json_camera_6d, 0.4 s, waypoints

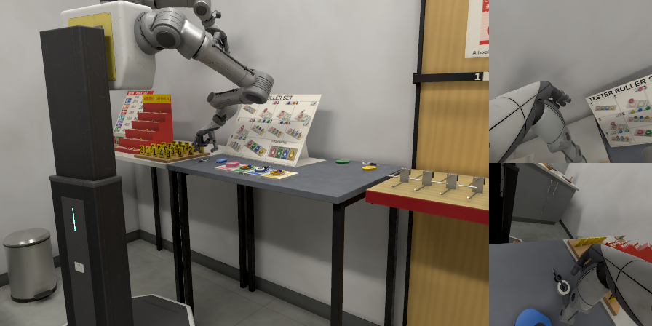R -180 -52 1841, 3 98 19, -99 0 15, 26, tips 15 21 123, 17 80 124, 7 47 80, -11 43 71. L -117 -525 1897, 2 98 19, -51 18 -84, 104, tips 9 10 133, 25 -112 135, 7 -113 135, -11 -113 131. Base. Camera 1196, -3 -98 -19
{"right": {"position": [-0.180, -0.052, 1.841], "rotation": [-0.145, 0.189, -0.971, -0.989, -0.002, 0.148], "gripper": 0.026, "thumb": [0.015, 0.021, 0.123], "index": [0.017, 0.080, 0.124], "middle": [0.007, 0.047, 0.080], "ring": [-0.011, 0.043, 0.071]}, "left": {"position": [-0.117, -0.525, 1.897], "rotation": [0.859, 0.078, -0.506, -0.511, 0.178, -0.841], "gripper": 0.104, "thumb": [0.009, 0.010, 0.133], "index": [0.025, -0.112, 0.135], "middle": [0.007, -0.113, 0.135], "ring": [-0.011, -0.113, 0.131]}, "base": [0.000, 0.000, 0.000]}

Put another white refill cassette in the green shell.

{"right": {"position": [-0.189, -0.037, 1.855], "rotation": [-0.095, 0.196, -0.976, -0.995, 0.013, 0.099], "gripper": 0.026, "thumb": [0.015, 0.021, 0.123], "index": [0.017, 0.080, 0.124], "middle": [0.007, 0.047, 0.080], "ring": [-0.011, 0.043, 0.071]}, "left": {"position": [-0.117, -0.525, 1.896], "rotation": [0.859, 0.078, -0.506, -0.511, 0.179, -0.841], "gripper": 0.104, "thumb": [0.009, 0.010, 0.133], "index": [0.025, -0.112, 0.135], "middle": [0.007, -0.113, 0.135], "ring": [-0.011, -0.113, 0.131]}, "base": [0.000, 0.000, 0.000]}
